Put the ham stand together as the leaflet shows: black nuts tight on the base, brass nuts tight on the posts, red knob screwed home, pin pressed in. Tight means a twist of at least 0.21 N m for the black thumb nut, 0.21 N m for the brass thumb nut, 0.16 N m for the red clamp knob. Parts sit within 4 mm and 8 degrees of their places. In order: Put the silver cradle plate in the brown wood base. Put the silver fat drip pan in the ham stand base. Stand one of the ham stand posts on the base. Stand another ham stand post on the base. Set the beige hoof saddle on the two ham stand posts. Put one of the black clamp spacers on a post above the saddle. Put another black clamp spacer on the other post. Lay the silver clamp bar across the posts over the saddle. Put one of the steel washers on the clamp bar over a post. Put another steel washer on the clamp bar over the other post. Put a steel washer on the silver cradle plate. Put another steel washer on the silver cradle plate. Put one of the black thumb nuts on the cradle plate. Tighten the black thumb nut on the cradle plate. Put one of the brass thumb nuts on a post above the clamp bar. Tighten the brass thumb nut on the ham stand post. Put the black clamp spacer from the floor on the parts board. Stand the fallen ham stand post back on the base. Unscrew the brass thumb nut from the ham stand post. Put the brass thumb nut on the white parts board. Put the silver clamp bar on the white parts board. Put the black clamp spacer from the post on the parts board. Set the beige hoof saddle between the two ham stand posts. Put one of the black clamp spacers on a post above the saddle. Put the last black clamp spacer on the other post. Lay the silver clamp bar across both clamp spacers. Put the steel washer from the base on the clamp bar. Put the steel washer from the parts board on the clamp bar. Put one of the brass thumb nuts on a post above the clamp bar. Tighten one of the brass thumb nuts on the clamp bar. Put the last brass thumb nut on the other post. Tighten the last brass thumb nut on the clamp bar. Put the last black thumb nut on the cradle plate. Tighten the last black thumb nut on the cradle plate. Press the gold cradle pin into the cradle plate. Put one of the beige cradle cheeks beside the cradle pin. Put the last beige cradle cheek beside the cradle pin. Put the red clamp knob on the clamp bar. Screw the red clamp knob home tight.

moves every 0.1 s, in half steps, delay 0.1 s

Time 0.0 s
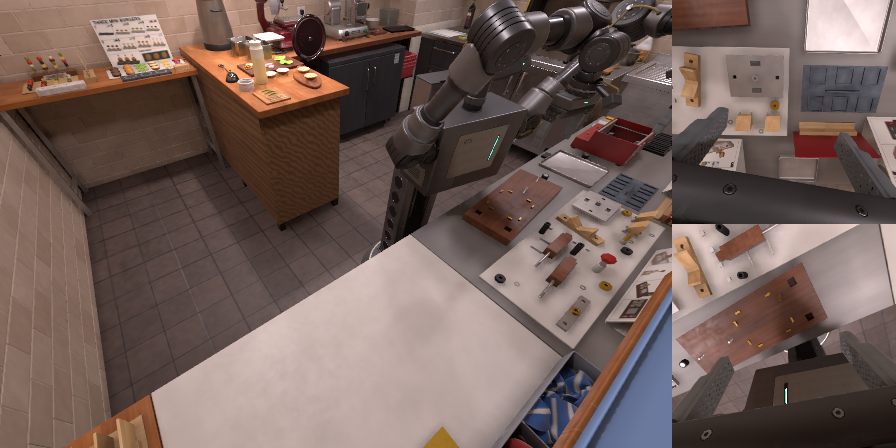C546 R649600427500600500409500459110e584537420 L762605459500600500591500541110e727542512

hold
R500498500 L500498500
R500492500e500492500 L500492500e500492500
R500484500e500484500 L500482500e500484500
R498474499e499474497 L500474500e502474501
R498466499e499466497 L497466501e502466501
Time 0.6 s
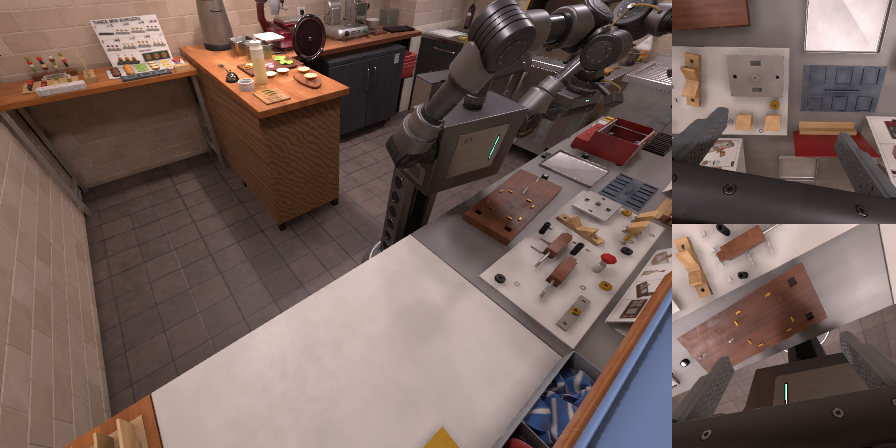C546 R649598427500600500409500459110e584535420 L762604459500600500591500541110e727541512

R498458499e500458500 L498458499e500458500
R500450500e500452504 L500450500e496452498
R499444502e500450511 L500444500e493448495
R500442500e500448511 L500442500e493448495
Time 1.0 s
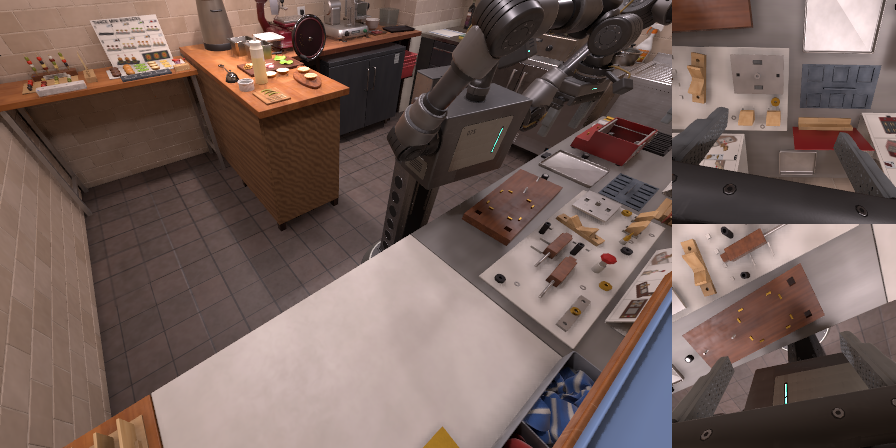C546 R649590427500600500409500459110e584528420 L762596459500600500591500541110e727533512

R500446500e500450506 L498446499e497450497
R500452500e500452500 L500452500e500452500
R500456500e501454498 L500454500e500454500
R500454500e500454500 L500454500e500454500
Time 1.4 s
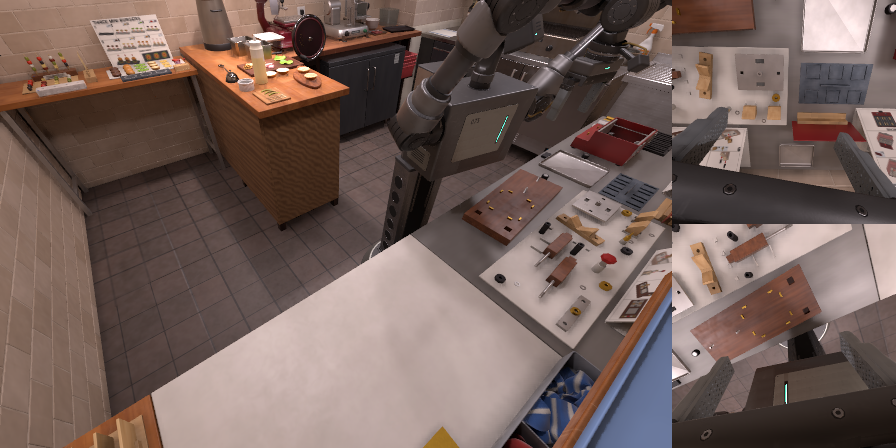C546 R649579427500600500409500459110e584518422 L762585459500600500591500541110e726523511

R500456500e501454498 L498456499e501456503
R499454502e500454500 L498454499e500454500
R497456501e501456498 L499454502e500454500
R498454499e501456498 L500454500e500456500
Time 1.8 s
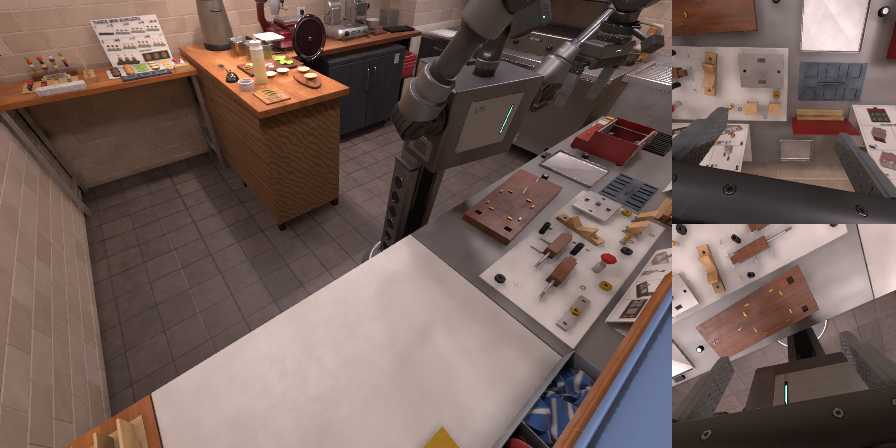C546 R649571427500600500409500459110e584509422 L762576459500600500591500541110e726514511

R500456500e499456497 L500458500e502456501
R500454500e499454502 L500454500e500454500
R500454500e499454502 L500454500e500454500
R500454500e500454500 L500452500e500454500
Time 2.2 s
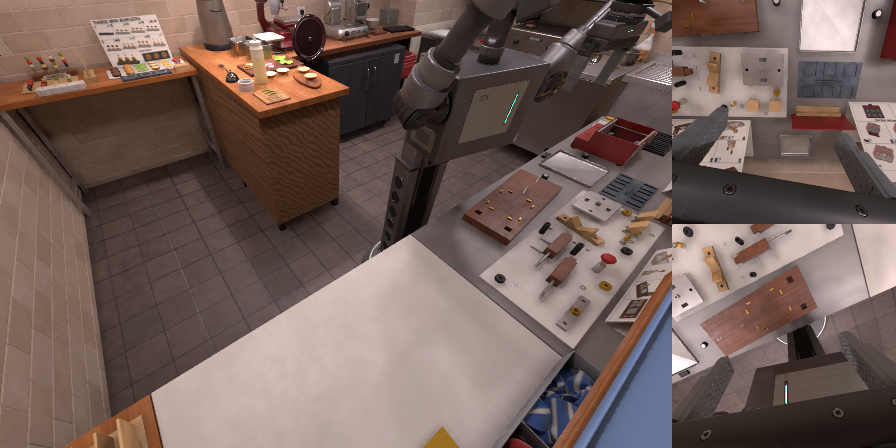C546 R649562427500600500409500459110e584500421 L762568459500600500591500541110e726506511

R500452500e500454500 L498452499e500454500
R500454500e501454498 L498454499e500454500
R498452499e500454500 L500454500e500454500
R500456500e501454498 L500454500e499454502
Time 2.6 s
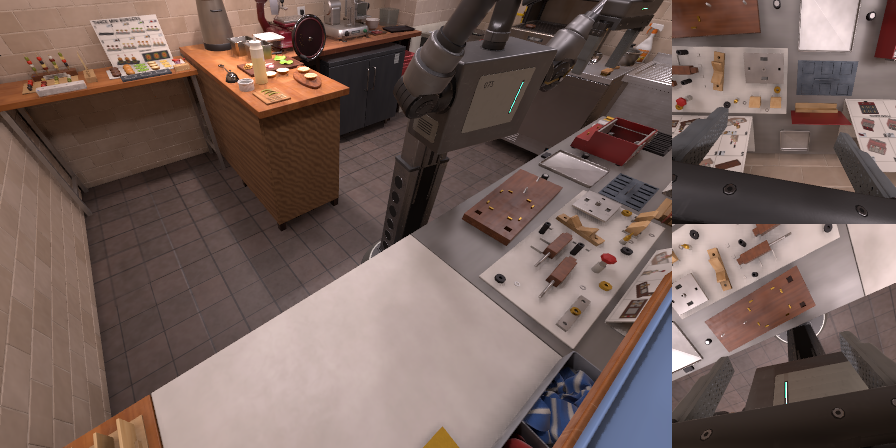C546 R649553427500600500409500459110e584491422 L762558459500600500591500541110e726497511

R500454500e500454500 L499454502e500454500
R500456500e499454497 L499456502e501456503
R497454501e499454497 L500456500e502454501
R498452499e500452500 L498452499e500452500
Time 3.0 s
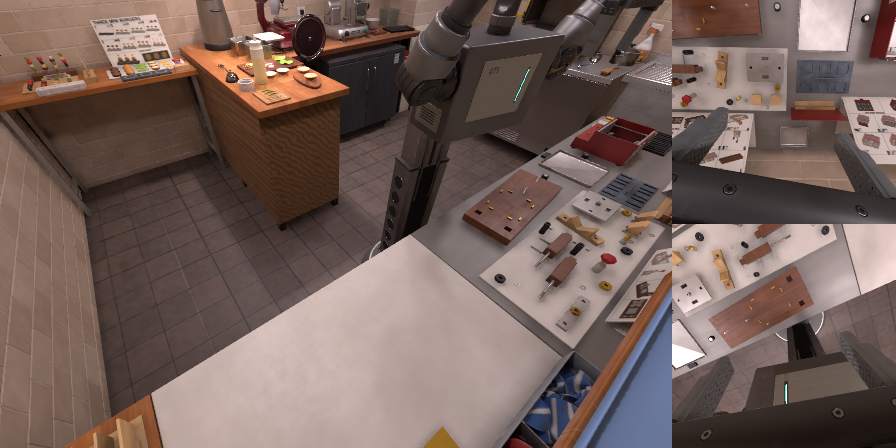C546 R649544427500600500409500459110e584482422 L762550460500600500591500541110e726488511

R500452500e500452500 L498452499e500452500
R500454500e500454500 L498452499e500454500
R499456502e500454500 L500454500e500454500
R500454500e500454500 L500454500e500454500
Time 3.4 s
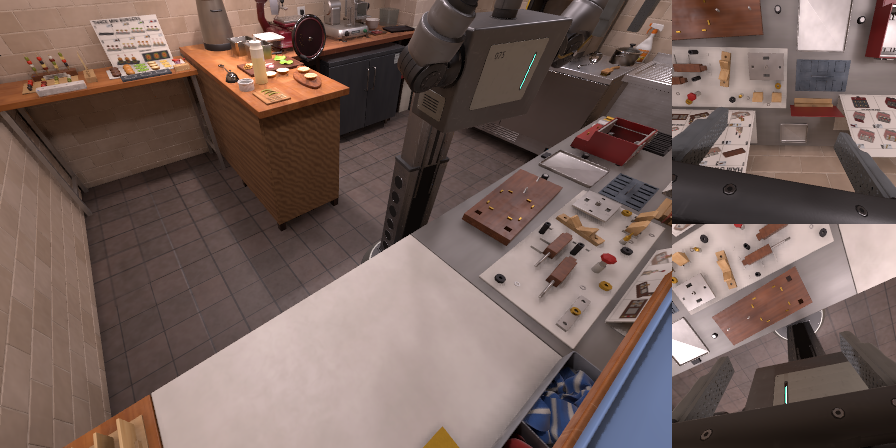C546 R649535427500600500409500459110e584473421 L762540459500600500591500541110e726478511

R500452500e500452500 L500452500e500452500
R498452499e501452498 L500452500e502452501
R498456499e500454494 L500456500e503454503
R498464499e501458487 L500464500e508458506
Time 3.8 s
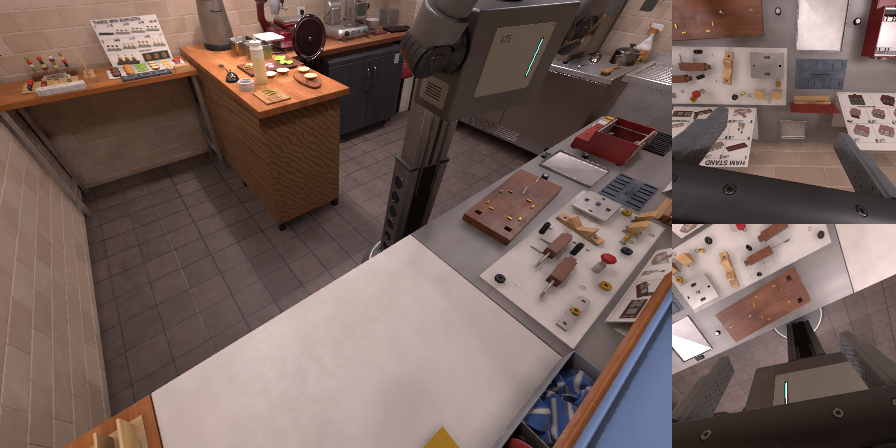C546 R649526427500600500409500459110e584463421 L762531459500600500591500541110e726469511

R500472500e500468489 L500472500e507468505
R500480500e500478496 L500480500e503478503
Re500490500 Le500490500
hold
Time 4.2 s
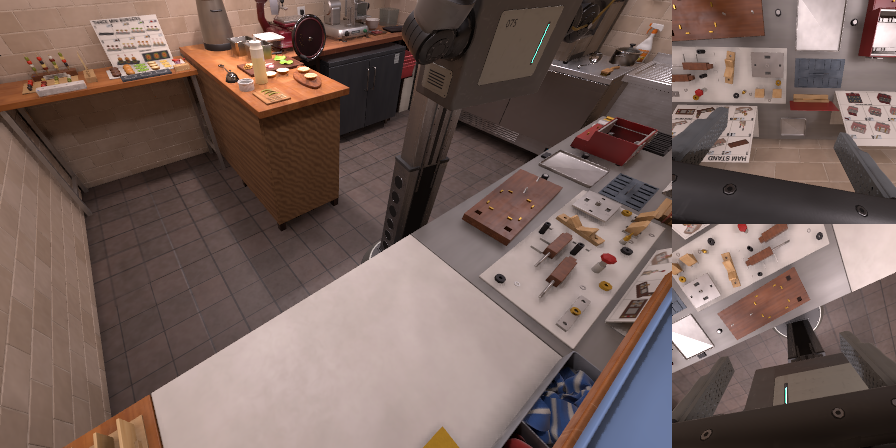C546 R649520427500600500409500459110e584457419 L762526459500600500591500541110e727463512

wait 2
L501498503
L507502514
L520510530498498499500
L533522550499496497500
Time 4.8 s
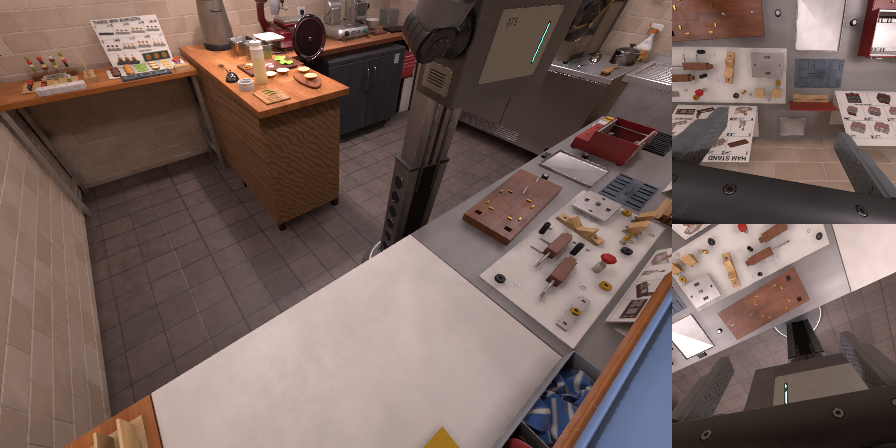C546 R649519427500600500409500459110e584456420 L763525460500600500591500541110e728462513

L545536570499494497500
L550552588
L554572600499496502500
L552592606e538562587
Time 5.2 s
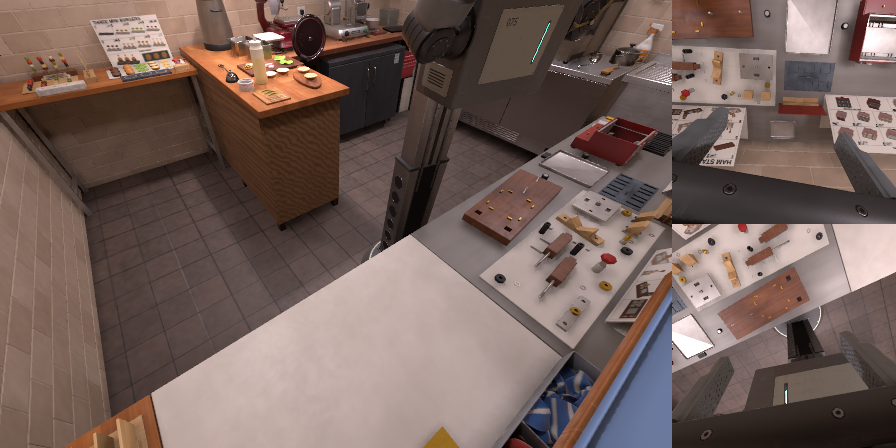C546 R649519427500600500409500459110e584456419 L770532472501600499590499543110e732468523

L545614605500500504500
L532636600502506505500
L517656585501512507500
L499668565503516508500e550620568
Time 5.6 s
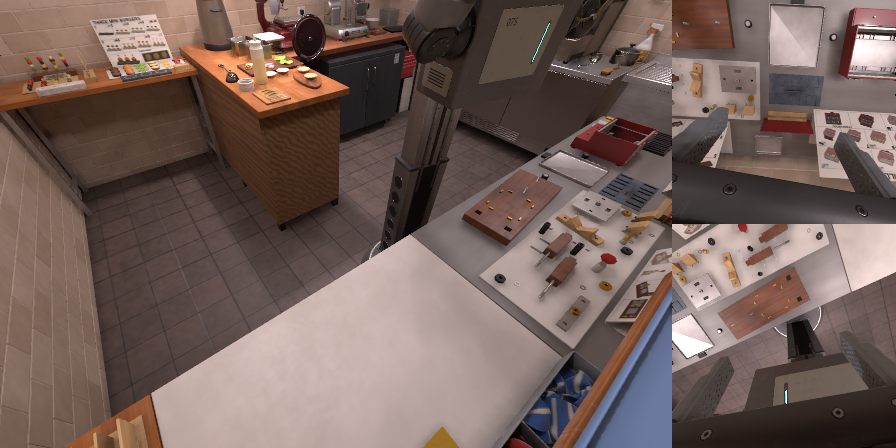C546 R649519428500600500409500459110e584456420 L779553493498600498590502543110e740482541

L486670544503518510500e550626553
L474664522503516508500e546626536
L463658500501518507500e542620519
L453648478500522504500e539618505
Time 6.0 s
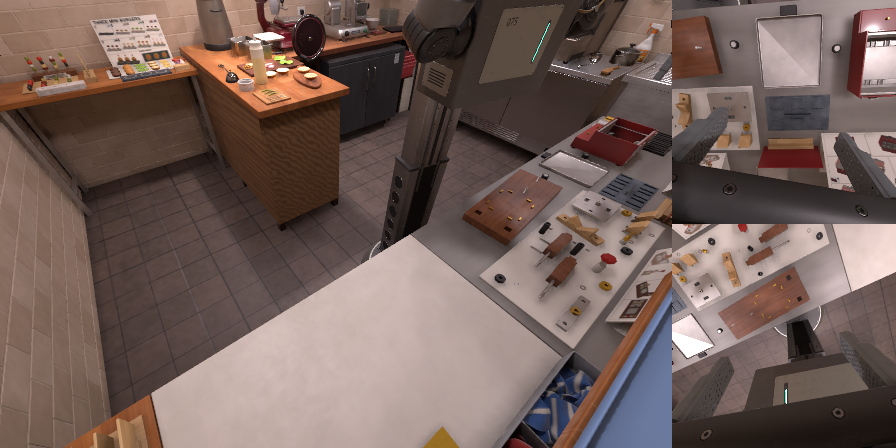C546 R649519428500600500409500459110e584456419 L778586503492600500594508533110e750506552

L445638460498528504500e538612486
L440624445497532501500e538606466
L440606436498534499500e537590452
L439590427498536495500e538582440
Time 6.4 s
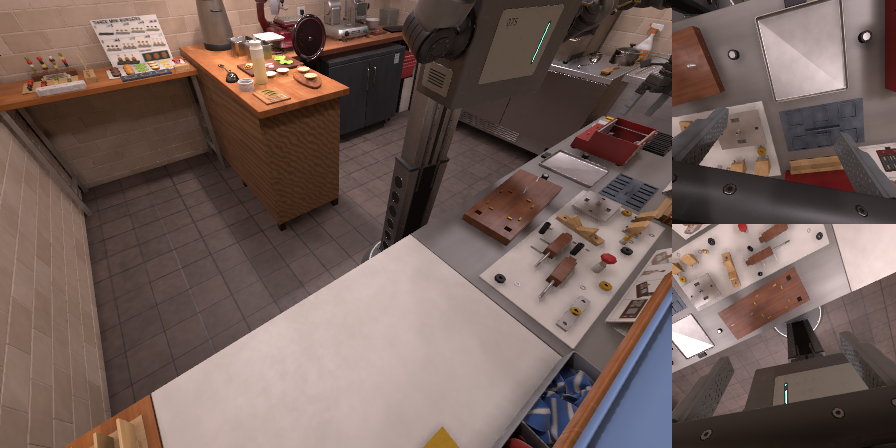C546 R649519428500600500409500459110e584457420 L769611497489599501598510519110e757528550

L441574424497538492500e532568433
L447556424495538491500e527556433
L451542430493536491500e523544434
L460530440494530489500e519532439
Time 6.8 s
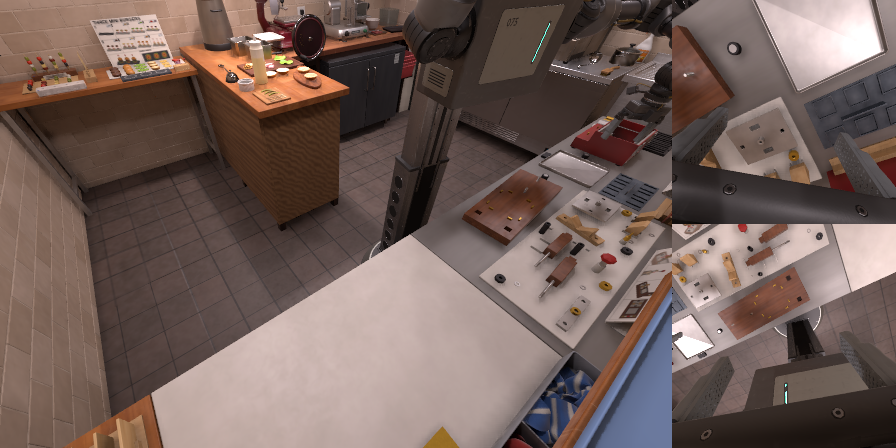C546 R649519427500600500409500459110e584456420 L757629482494600501599506491110e764542538

Re500500496 L473518461496514490500e513510453
L490512487499490493500e508498480
L504506512501470498500e500492506
L506506526502464501500e496494520
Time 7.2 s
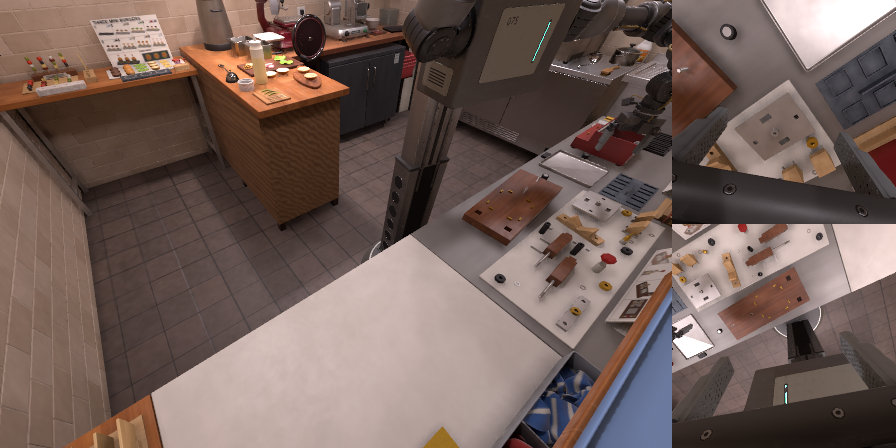C546 R649519427500600500409500459110e584456419 L752634473500600499598499481110e766546529

L507504525502470501500
L505502515500482500500
L502500505500492500500
hold
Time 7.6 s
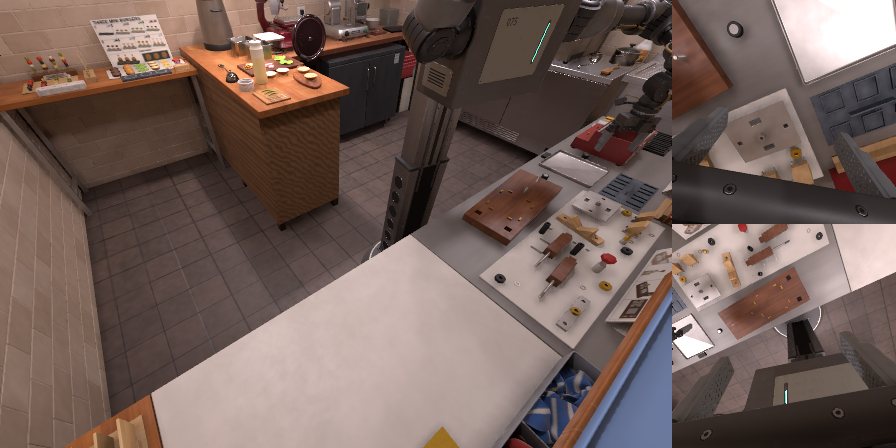C546 R649519428500600500409500459110e584457419 L753635477500600500600500500110e766545532

hold
hold
hold
R489510491500504500500e486500488 L497510492500510500460
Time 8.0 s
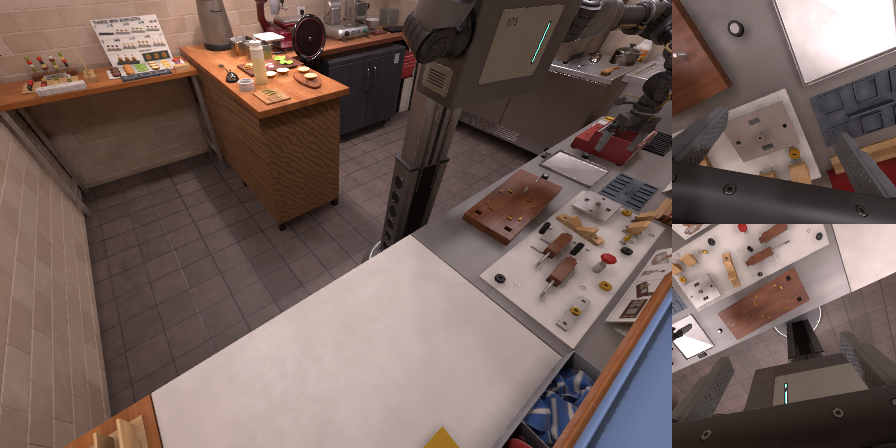C546 R649519427500600500409500459110e584457419 L753634477500600500600500502110e766545532

R474526479500510500500e468500474 L494524478500522500460
R452548459500520500500e444506451 L489542459500538500460
R435566443500526500500e436518428 L486556445500550500460
R421580429501532498500e430534406 L484568435500558500460
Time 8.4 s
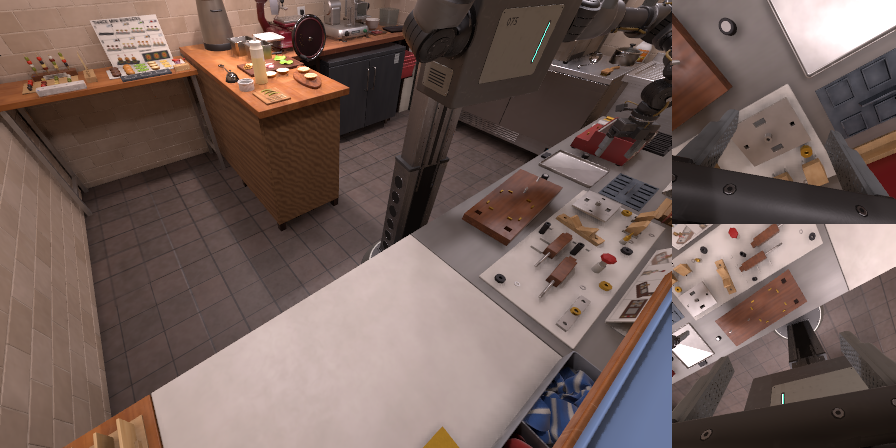C546 R643526423500600500405500467110e579457415 L752640472500600500599500484083e767547527

R415586424501536498500 L484572429500564500460
R410590424500538500500 L484576429500566500471e502540406
R409590426499538502500 L483576430500566500500
R411590427500538500500 L485570436498562499500
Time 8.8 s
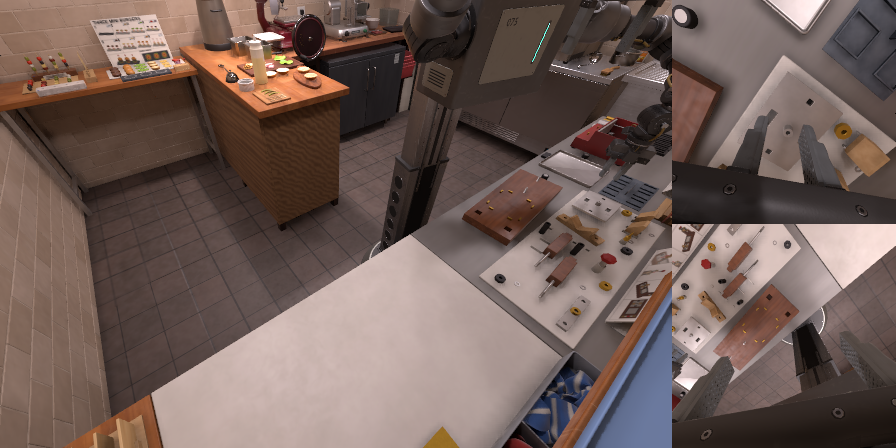C546 R627543408500600500400500491110e565465396 L749655459500600501583501444032e768554510

R411590427500536500500 L486564445498554499500
R409592426500536500500 L490554461498538499500
R409592426500536500500e423564451 L494540478500520500500
R411590427500538500500 L498522495500508500500
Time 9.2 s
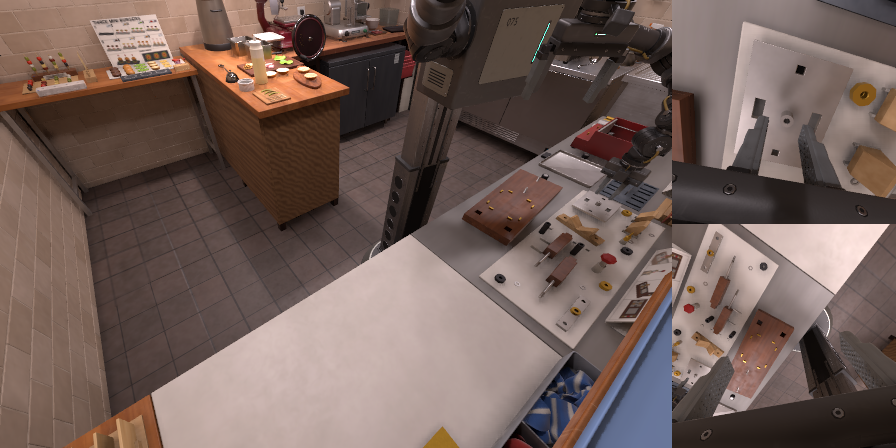C546 R610561393501600500401500516110e551477382 L747667449500600500561500421032e767562496

R411590427499538502500
R411590427499538502500e426560476
R411590427499536502500e425554487
R410590424498536499500e427564489
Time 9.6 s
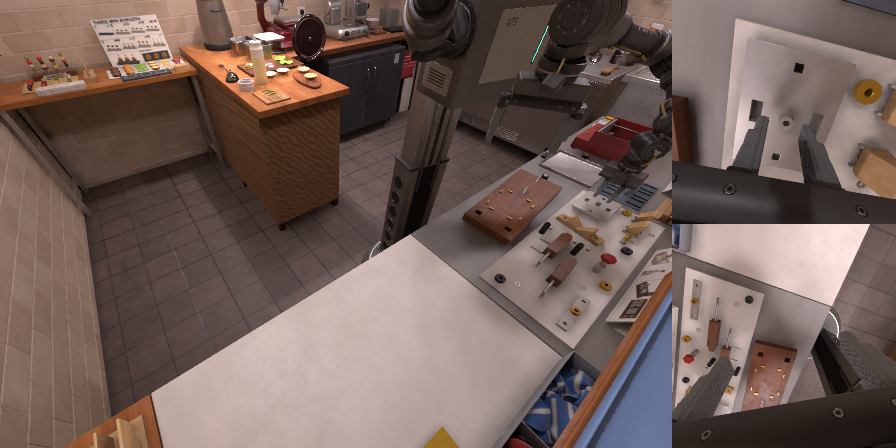C546 R593579379500600501408500540110e535490375 L747669449500600500559500419032e766564495

R414588426498536499500e425574487
R420582430498534499500e437570491
R430574439497530501500
R452560459497520501500
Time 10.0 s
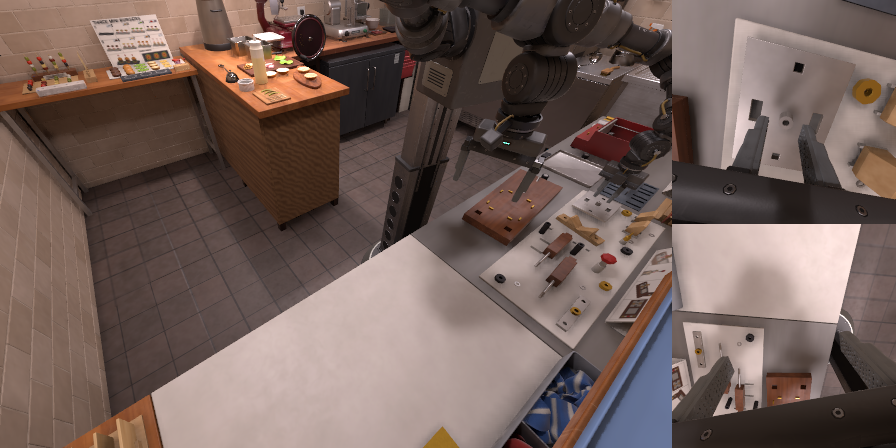C546 R577596365500600501420500561110e521503372 L746669449500600500559500420032e766564495

R477542477497510501500e482542492
R495522491e494526493
Re502510496
R500500500500500500500
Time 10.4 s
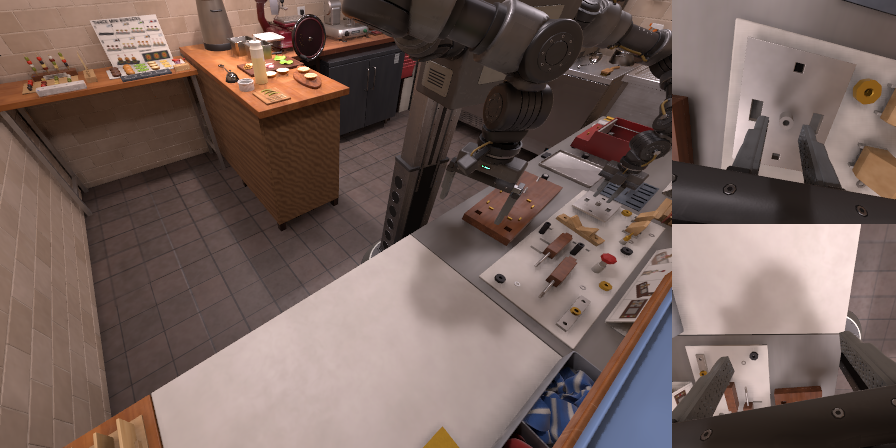C546 R572603361500600500425500566110e516512371 L747669449500600500559500420032e766564495

hold
hold
L501514498
L502528496
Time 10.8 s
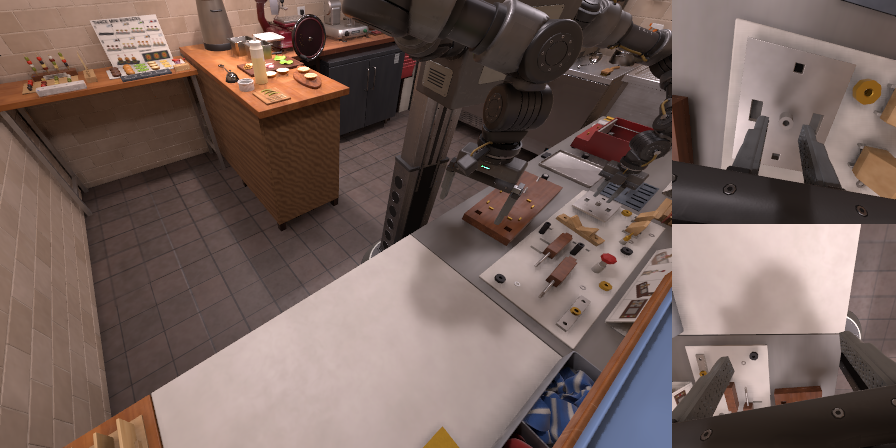C546 R572603361500600500425500566110e516512371 L747669449500600500559500420032e766564495

L502536496500498500500
L501530498
L500518500
R500500500
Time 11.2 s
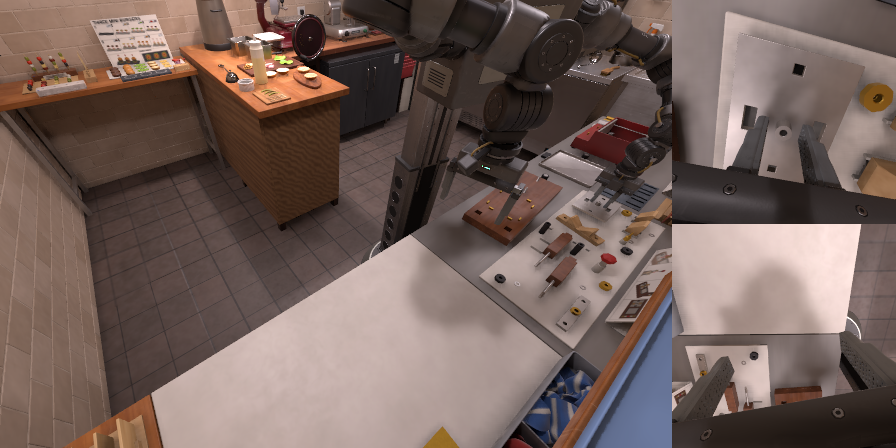C546 R572603361500600500425500566110e516512371 L747675448500600500560500420032e765567493

hold
L500498500498500499468
L500500500
hold
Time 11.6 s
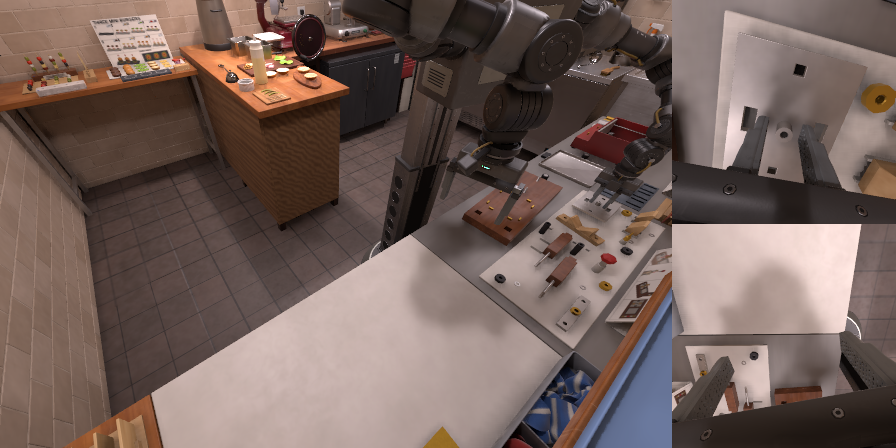C546 R572603361500600500425500566110e516512371 L747675448500600500560500420032e765567493

hold
hold
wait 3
L500484500
L497466501
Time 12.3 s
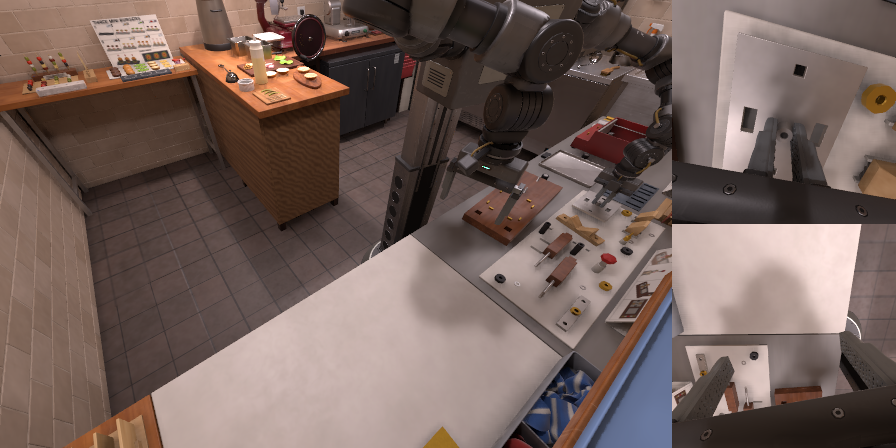C546 R572603361500600500425500566110e516512371 L747675448500600499560500420015e765568493

L481448509
L457440521
L430446534500498500500
L412458541501496503500e502490501
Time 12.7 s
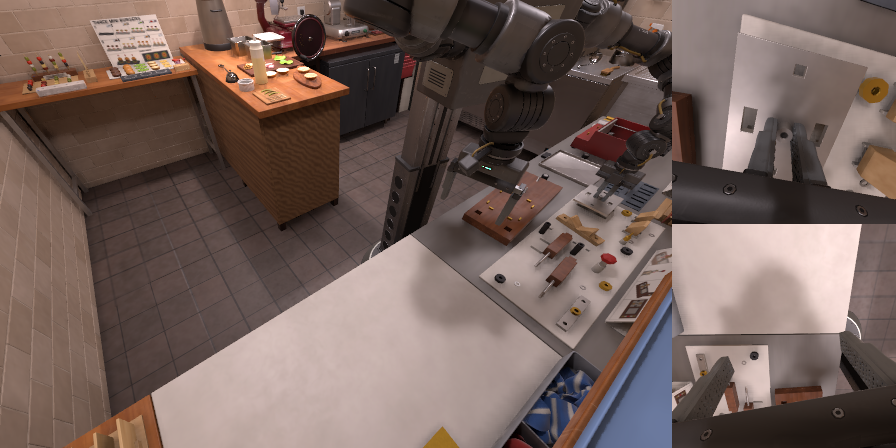C546 R572603361500600500425500566110e516512371 L743667450500600499560499420015e766564496

L403472547501496503500e499498491
L403476547502496501500
L400480548500496500500
L400482548
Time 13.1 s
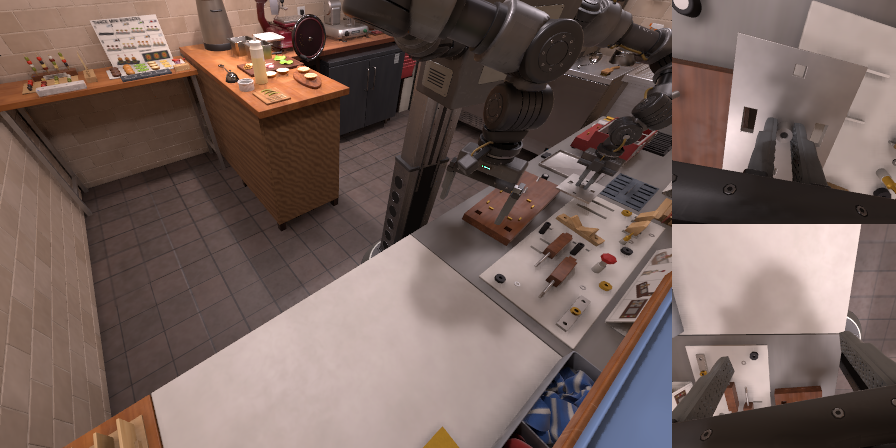C546 R572603361500600500425500566110e516512371 L726661458500600499562500422015e766563495

L398486547499498502500
L398490547501496503500e467530406
L406500545e456524380
L419508538500496500500e446530378
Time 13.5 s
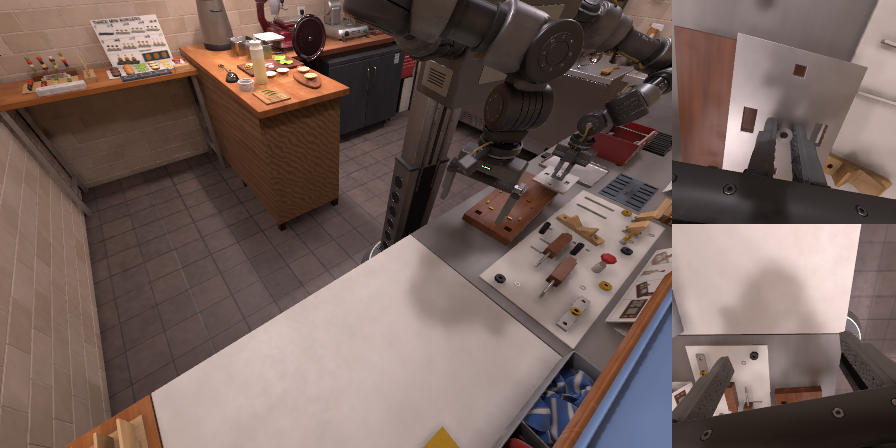C546 R572603361500600500425500566110e516512371 L706658468500600499564499423015e762570484

L448518526e454534427
L472522515
L493518506
hold
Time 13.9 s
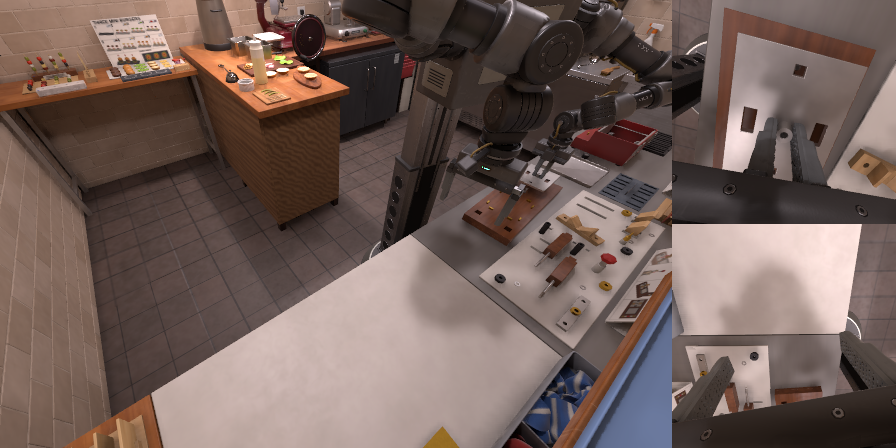C546 R572603360500600500425500566110e516512371 L694661473500600499566499425015e754576468

L502500501500500500500
hold
hold
L497502497
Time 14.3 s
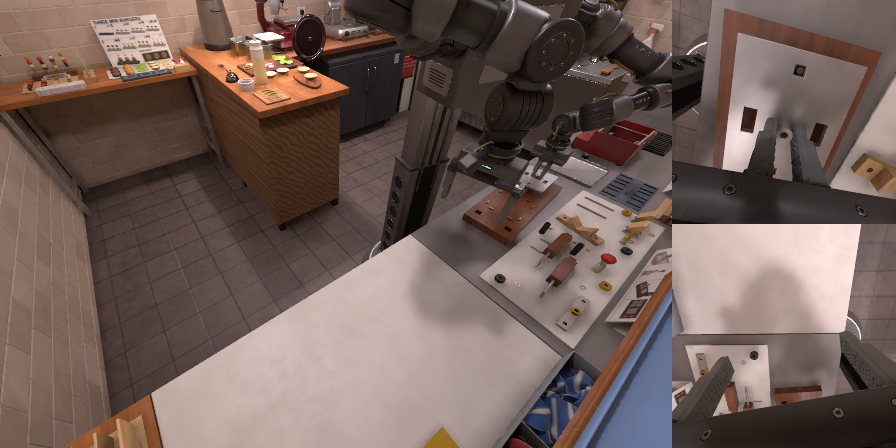C546 R572603361500600500425500566110e516512371 L695663473500600499566499425015e754577469

L500506496
L500508496
L501508498
hold
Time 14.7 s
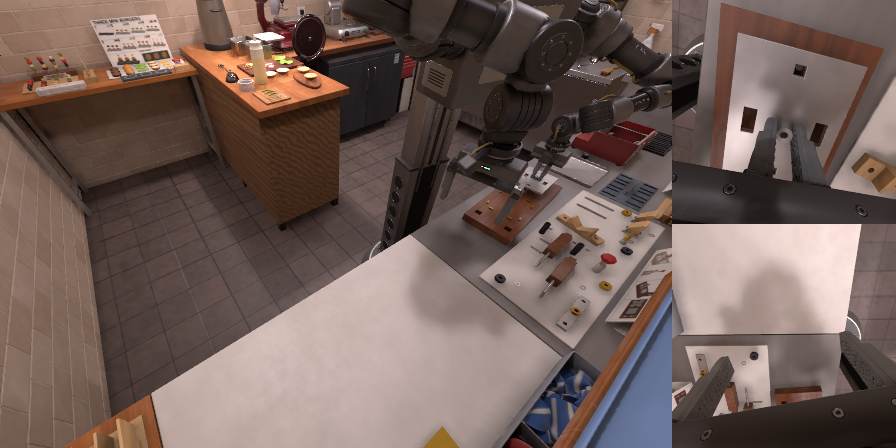C546 R572603361500600500425500566110e516512371 L694664472500600499566499425015e754577469

hold
hold
hold
hold
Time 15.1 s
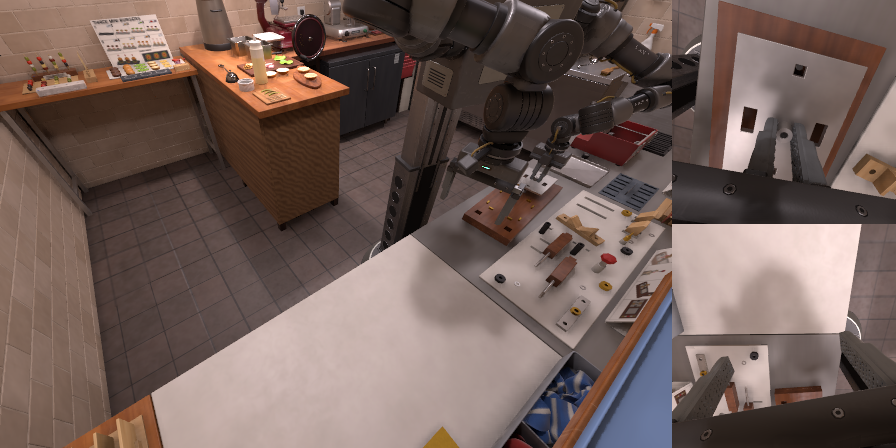C546 R572603361500600500425500566110e516512371 L694665472500600499566499425015e754578470

hold
L502502501502500501500
L501504503
L501504503
L499504502
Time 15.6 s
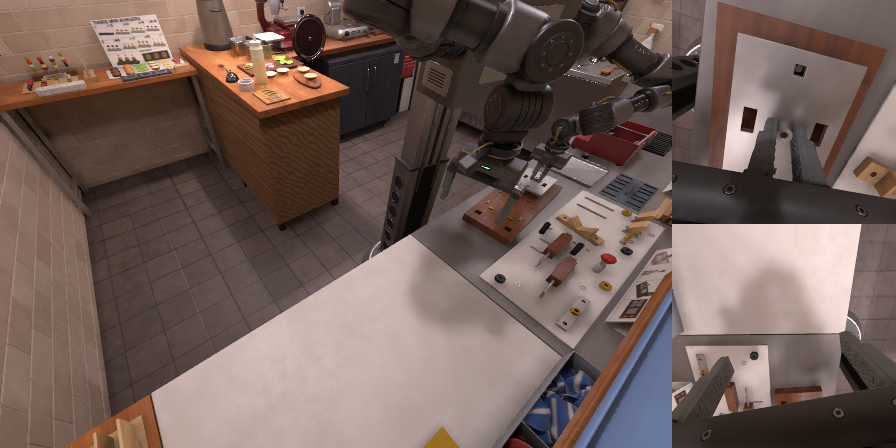C546 R572603361500600500425500566110e516512371 L695665472499600500566500424015e755578471

L500506500
L500508500
L500508500
L500510500
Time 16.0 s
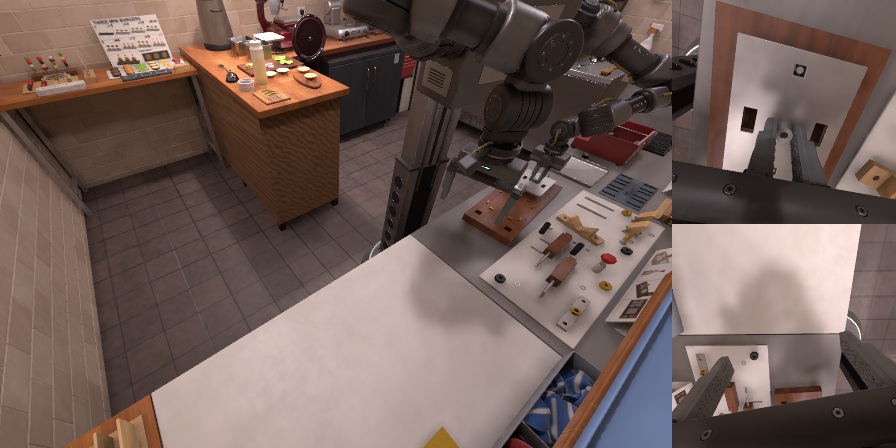C546 R572603361500600500425500566110e516512371 L695667472499600500566500425015e755579472

L499510502
L499510502
L500508500
L500508500
